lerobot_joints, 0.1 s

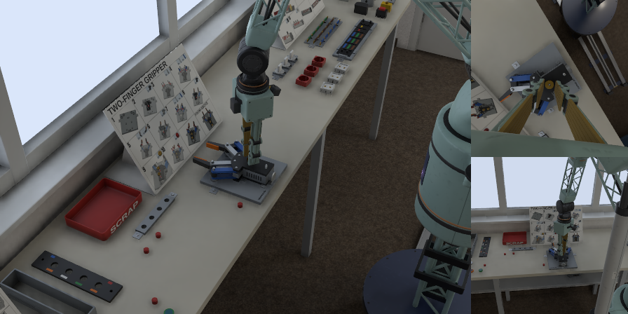R joints -23 42 123 1 16 155, 614 250 897, 0 0 -100, -73 68 0, 31. Torso joints 192. Base. Camera -1 1554 2105, 35 -68 -65, -89 -46 0
{"j1.pos": -23.1, "j2.pos": 41.6, "j3.pos": 122.7, "j4.pos": 0.7, "j5.pos": 15.7, "j6.pos": 155.3, "grip.pos": 18, "t1.pos": 192.2, "forward.pos": 0.0, "left.pos": 0.0, "turn_left.pos": 0.0}

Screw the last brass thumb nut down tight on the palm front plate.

{"j1.pos": -22.8, "j2.pos": 40.4, "j3.pos": 122.6, "j4.pos": 0.6, "j5.pos": 17.0, "j6.pos": 154.0, "grip.pos": 18, "t1.pos": 192.3, "forward.pos": 0.0, "left.pos": -0.2, "turn_left.pos": 0.0}
